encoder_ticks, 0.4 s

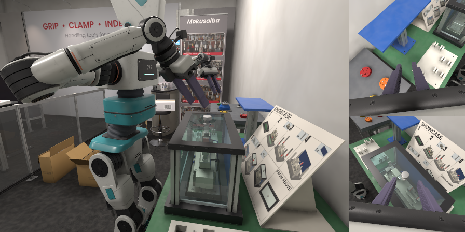R joints 71 78 -47 121 -74 74 -8, 439 -233 1114, 38 51 -77, 80 -60 0, 60. L joints 131 97 -112 115 -76 75 -17, 432 388 1075, 46 -34 -82, -60 -80 0, 29. Torso joints 383. Base. Camera 568 -836 1223, -32 91 -25, 94 33 0
2854,2933,1518,3429,1202,2892,1952,60,3534,3155,779,3357,1182,2906,1854,29,383,0,0,2048

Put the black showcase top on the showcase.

2893,2996,1575,3366,1310,2986,1876,60,3534,3154,778,3356,1182,2906,1854,29,383,0,0,2048
